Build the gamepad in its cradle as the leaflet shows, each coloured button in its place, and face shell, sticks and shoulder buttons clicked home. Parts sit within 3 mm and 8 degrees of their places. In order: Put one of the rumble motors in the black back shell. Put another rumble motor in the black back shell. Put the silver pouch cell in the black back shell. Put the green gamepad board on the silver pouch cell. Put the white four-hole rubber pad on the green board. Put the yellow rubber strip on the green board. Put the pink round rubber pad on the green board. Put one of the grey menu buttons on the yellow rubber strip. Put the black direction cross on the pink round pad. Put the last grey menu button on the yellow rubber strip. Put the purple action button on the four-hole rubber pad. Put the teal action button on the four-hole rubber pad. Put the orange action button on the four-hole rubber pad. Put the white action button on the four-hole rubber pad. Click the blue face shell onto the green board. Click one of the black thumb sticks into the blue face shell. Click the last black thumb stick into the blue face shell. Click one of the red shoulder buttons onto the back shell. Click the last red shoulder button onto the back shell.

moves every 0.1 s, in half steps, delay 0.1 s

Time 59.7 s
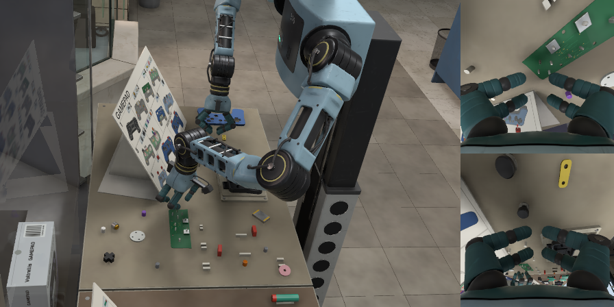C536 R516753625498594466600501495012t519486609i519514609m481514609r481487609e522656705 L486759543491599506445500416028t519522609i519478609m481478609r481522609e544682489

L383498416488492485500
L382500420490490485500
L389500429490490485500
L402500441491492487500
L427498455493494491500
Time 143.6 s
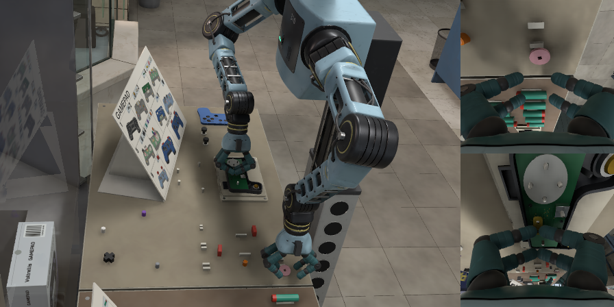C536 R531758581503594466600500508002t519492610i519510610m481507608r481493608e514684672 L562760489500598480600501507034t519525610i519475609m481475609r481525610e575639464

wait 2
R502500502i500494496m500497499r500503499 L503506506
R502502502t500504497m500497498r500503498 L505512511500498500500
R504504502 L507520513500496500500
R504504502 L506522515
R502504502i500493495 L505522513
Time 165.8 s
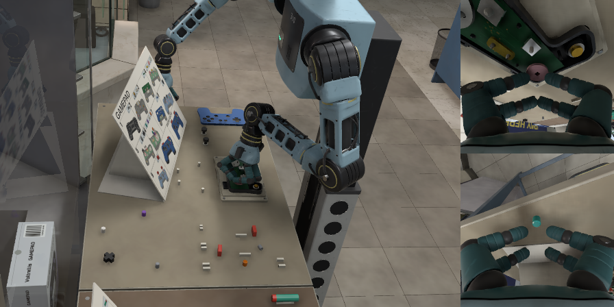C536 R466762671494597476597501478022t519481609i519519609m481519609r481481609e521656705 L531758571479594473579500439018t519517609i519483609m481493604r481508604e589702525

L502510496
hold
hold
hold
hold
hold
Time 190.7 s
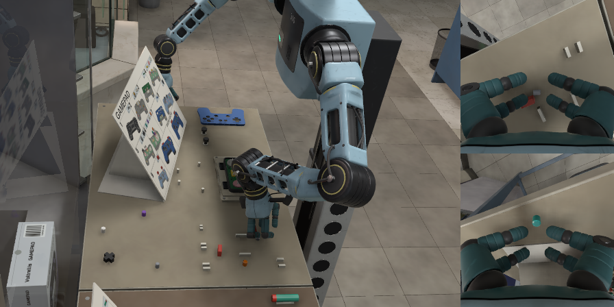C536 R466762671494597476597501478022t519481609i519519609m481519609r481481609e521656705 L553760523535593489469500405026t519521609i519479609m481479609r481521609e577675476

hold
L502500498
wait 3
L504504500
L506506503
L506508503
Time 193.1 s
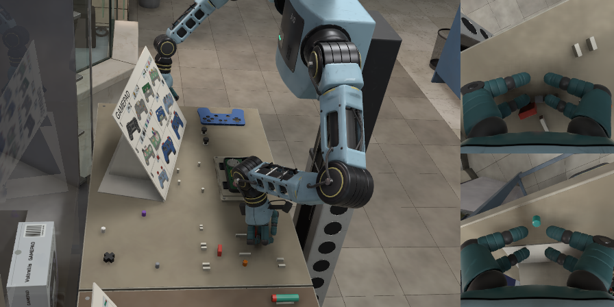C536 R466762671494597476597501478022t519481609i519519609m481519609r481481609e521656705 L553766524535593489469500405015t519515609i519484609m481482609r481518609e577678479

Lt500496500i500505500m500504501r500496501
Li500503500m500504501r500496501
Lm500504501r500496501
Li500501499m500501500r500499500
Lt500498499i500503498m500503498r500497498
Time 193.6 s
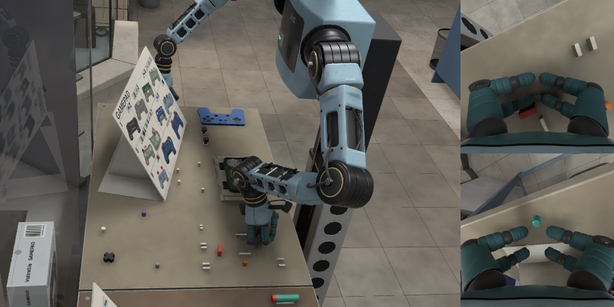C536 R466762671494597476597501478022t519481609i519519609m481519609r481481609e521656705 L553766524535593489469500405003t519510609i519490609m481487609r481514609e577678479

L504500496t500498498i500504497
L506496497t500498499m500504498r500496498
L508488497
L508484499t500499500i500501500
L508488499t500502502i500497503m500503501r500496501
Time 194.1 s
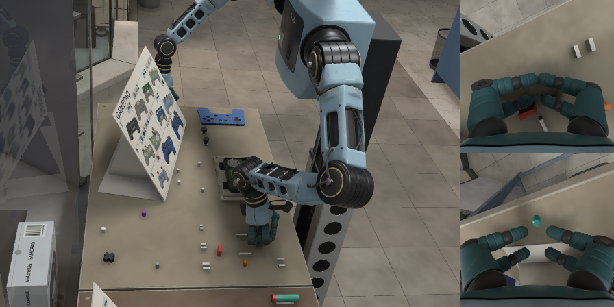C536 R466762671494597476597501478022t519481609i519519609m481519609r481481609e521656705 L554765524535593489469500405000t519508608i519493607m481488608r481513608e577677478

Lt500502501i500497502
Lm500502501r500498502
Lr500498501
Lr500498500
hold
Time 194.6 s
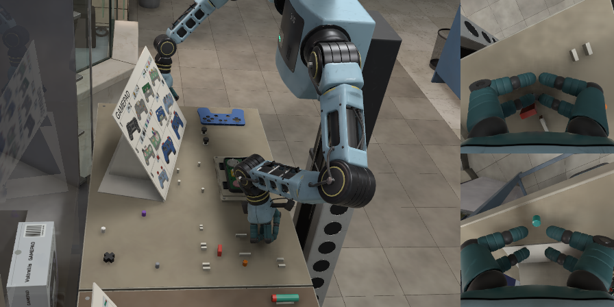C536 R466762671494597476597501478022t519481609i519519609m481519609r481481609e521656705 L555764524535593489469500405003t519509609i519491609m481489610r481510610e578676478

Lm500503498r500498499
hold
Lm500504497
Lr500498498
hold
L504500502500498500500m500505497
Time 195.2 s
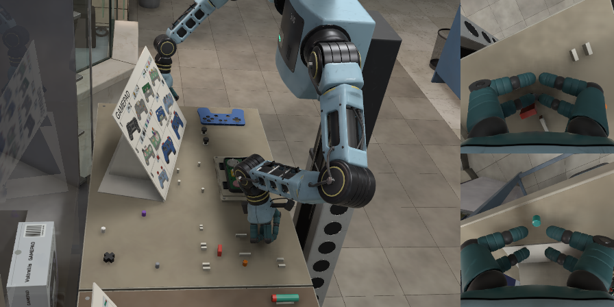C536 R466762671494597476597501478022t519481609i519519609m481519609r481481609e521656705 L555764524535593489469500405003t519509609i519490609m481489610r481510610e578676478

L506500505500492500500
L511500509500486500500r500497498
L515500512500478500500m500505496
L518502516500470500500
L520502522500464500500
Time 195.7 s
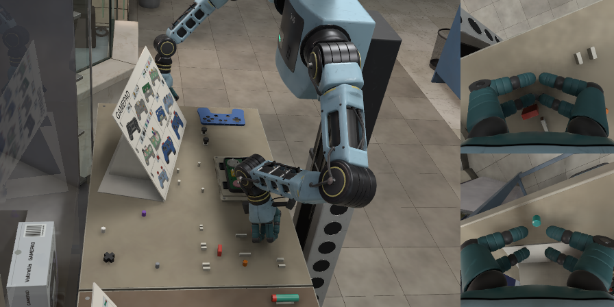C536 R466762671494597476597501478022t519481609i519519609m481519609r481481609e521656705 L556764525536593491475500403003t519509609i519490609m481490610r481511610e578676478

L521502529500458500500r500496497
L518502532500454500500m500505496
L514502534500452500500
L510500537502452500500m500505495
L506500539502452500500r500495497
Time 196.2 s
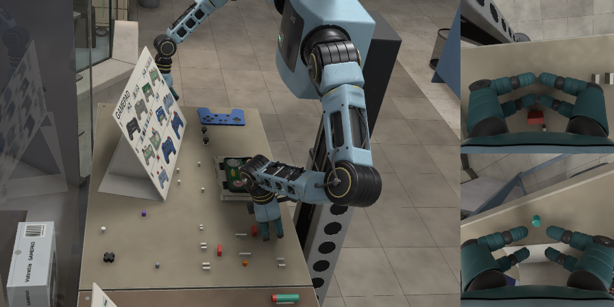C536 R466762671494597476597501478022t519481609i519519609m481519609r481481609e521656705 L559764532537593503508500400003t519509609i519490609m481490610r481511609e582677478

L501500540502452500500
L495500542500452500500
L489500541500452500500m500506496
L486500539500452500500
L482498534502452500500r500495498
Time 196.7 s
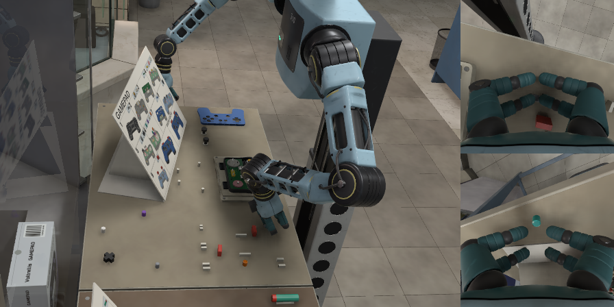C536 R466762671494597476597501478022t519481609i519519609m481519609r481481609e521656705 L558764541534593515541500409003t519509609i519490609m481490609r481510609e585679481

L478498532502452500500
L473498529502452500500
L471500525500452500500m500507495r500494497
L467500522500450500500
L466500518500452500500e518512516
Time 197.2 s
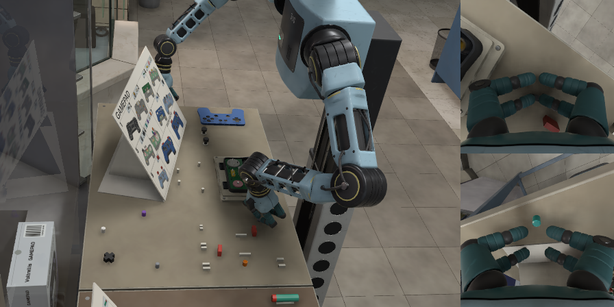C536 R466762671494597476597501478022t519481609i519519609m481519609r481481609e521656705 L553764547527593526570500428003t519509609i519490609m481489609r481510609e587681483

L464500516500452502500
L464500512500452502500
L463500508500452502500m500508495
L463500504500452500500
L462500502500452500500
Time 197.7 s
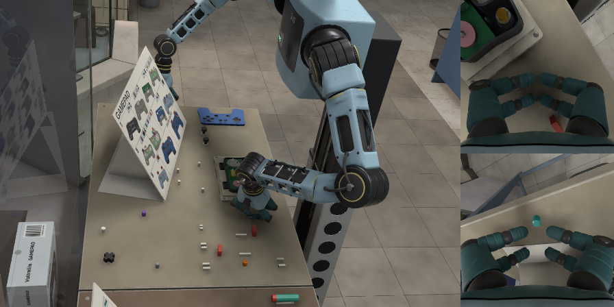C536 R466762671494597476597501478022t519481609i519519609m481519609r481481609e521656705 L545764550518593533588500453003t519509609i519490609m481489610r481510609e589683486

L462500500500452502500m500508494
L462500498502450502500r500493496
L462500496502450502500
L460498493500452502500
L463498492500452500500
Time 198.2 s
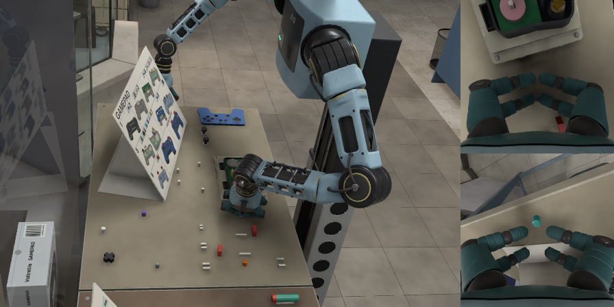C536 R467762671494597476597501478022t519481609i519519609m481519609r481481609e521656705 L536764550504593538600500490003t519509609i519490609m481490610r481510610e593685490

L463500490500452500500m500509493
L463500488500452500500
L465500488500452502500
L465500486500452502500r500493495
L466500484500454502500
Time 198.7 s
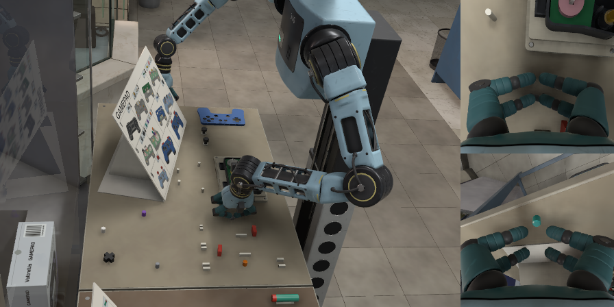C536 R466762671494597476597501478022t519481609i519519609m481519609r481481609e521656705 L527764548491593537597500524003t519509609i519490609m481490610r481510610e596687494

L468502484500456500500r500492495
L471500487500462500500m500509492
L477500487500468500500
L483500492500476502500
L489502493500482502500m500510492
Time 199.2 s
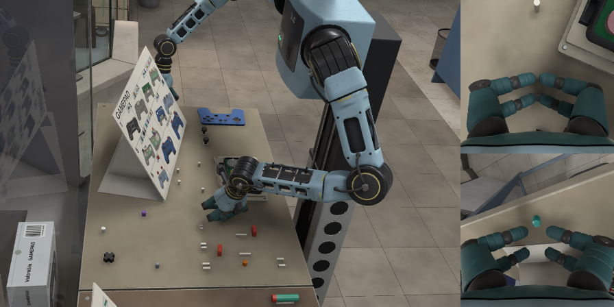C536 R466762671494597476597501478022t519481609i519519609m481519609r481481609e521656705 L521764545481592533587499550003t519509609i519490609m481490610r481510610e599689499

L494504495
L498506498r500492494
L500508498
Lr500493496
L502508498500500500500m500510492
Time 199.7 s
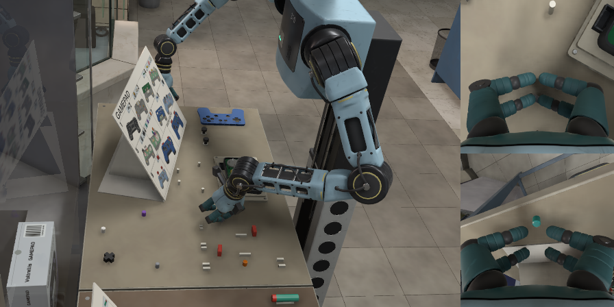C536 R467762671494597476597501478022t519481609i519519609m481519609r481481609e521656705 L519765545479592532583500555003t519509609i519490609m481490609r481509607e599690500

hold
Lm500510492r500493498
Lr500493499
hold
hold
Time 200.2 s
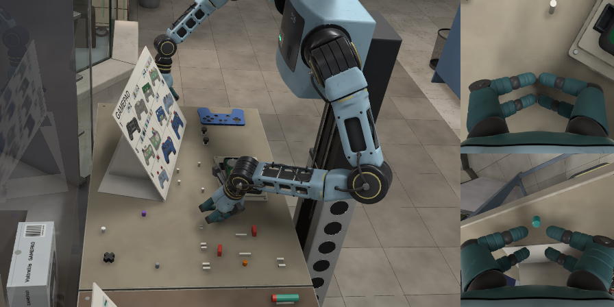C536 R467762672494597476597501478022t519481609i519519609m481519609r481481609e521656705 L519765545479593531583500556003t519509609i519490609m481490609r481509607e599690501

Lt500503500i500497500m500507492r500496500
Lt500511500i500490500m500499493r500506501
Li500490500m500497493r500508501
Lt500507500m500496495r500509502
Lm500493501r500508502
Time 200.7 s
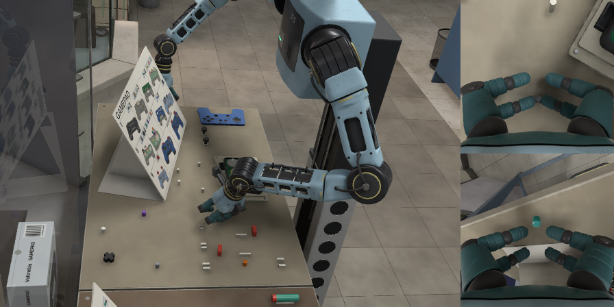C536 R466762671494597476597501478022t519481609i519519609m481519609r481481609e521656705 L519766545479593531583500556022t519520609i519481609m481488603r481516608e599690501

Lm500493505r500505501
Lm500494506
L502496500
L502492498
L502486498
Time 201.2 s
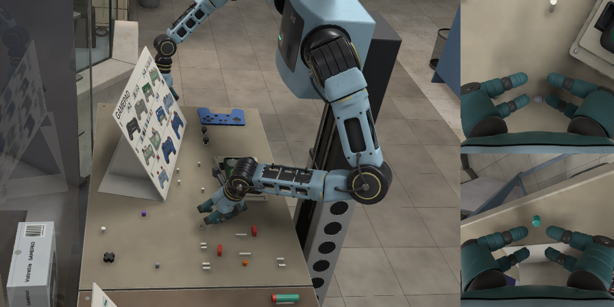C536 R466762671494597476597501478022t519481609i519519609m481519609r481481609e521656705 L519765545479592532583500555024t519520609i519480609m481481608r481520609e599690501

L502482498
L502484500500502500500
L502490500498506500500
L504496500498514500500
L506498501496524498500
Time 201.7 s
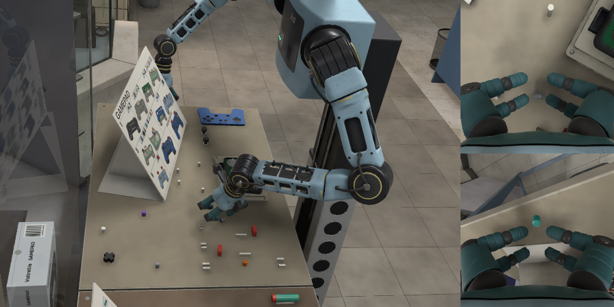C536 R467762671494597476597501478022t519481609i519519609m481519609r481481609e521656705 L520763545480593532585500553024t519520609i519480609m481480609r481520609e599690499

L508500501494534497500
L508500501492542497500
L510502501492548497500
L510500501492550497500
L510500501492550497500
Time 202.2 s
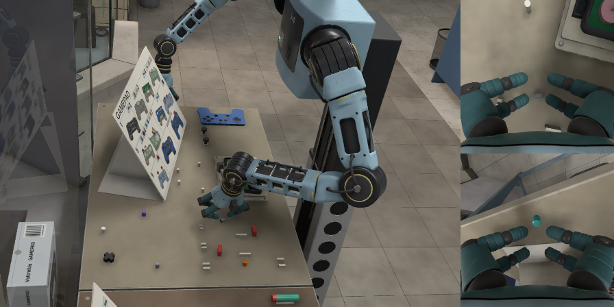C536 R466762671494597476597501478022t519481609i519519609m481519609r481481609e521656705 L521763545491595531596501526024t519520609i519480609m481480609r481520609e592689495

L510500501490550497500
L510500499490550499500
L510500499490550499500
L510500497492550501500
L508500497492550501500
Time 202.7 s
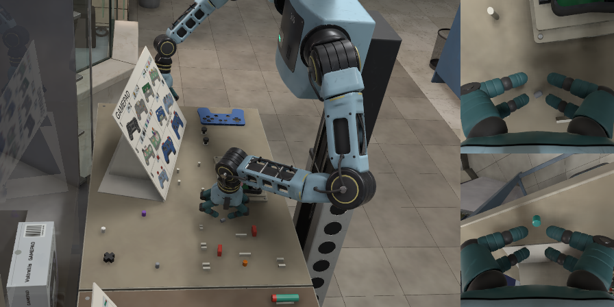C536 R466762671494597476597501478022t519481609i519519609m481519609r481481609e521656705 L523763545502597526600501491024t519520609i519480609m481480609r481520609e585689492

L508500497492548501500
L511500495490548501500
L511500495492550503500
L511500495492550503500
L509500495492550503500
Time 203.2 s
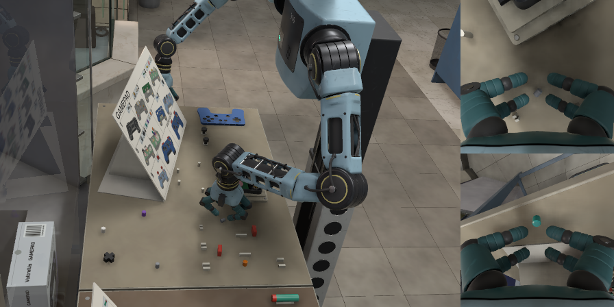C536 R466762671494597476597501478022t519481609i519519609m481519609r481481609e521656705 L525763545508598518590501456024t519520609i519480609m481480609r481520609e580689490

L509500495491550505500
L509500493493550505500
L507500493493550505500
L507500493493550505500
L507500493493548507500
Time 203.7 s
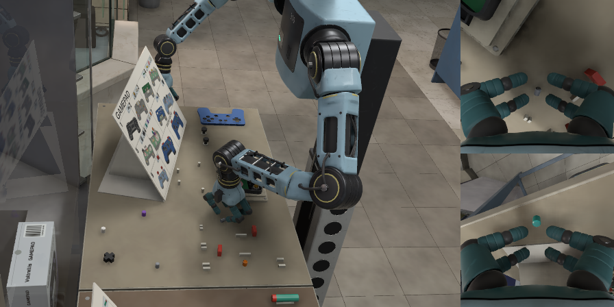C536 R466762671494597476597501478022t519481609i519519609m481519609r481481609e521656705 L526764543509599510571500430024t519520609i519480609m481480609r481520609e577688488

L507500493495546507500
L507500493495542506500
L505500494497532506500
L504500496498522504500
L502500498500514502500
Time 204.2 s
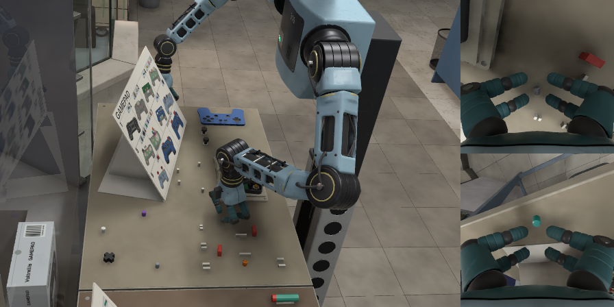C536 R466762671494597476597501478022t519481609i519519609m481519609r481481609e521656705 L527764542507600504548500412024t519520609i519480609m481480609r481520609e574687487

hold
hold
hold
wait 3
L504504500500492500500t500499500i500501500m500501500r500499500
L506508503498484500500t500498499i500503499m500503499r500497499
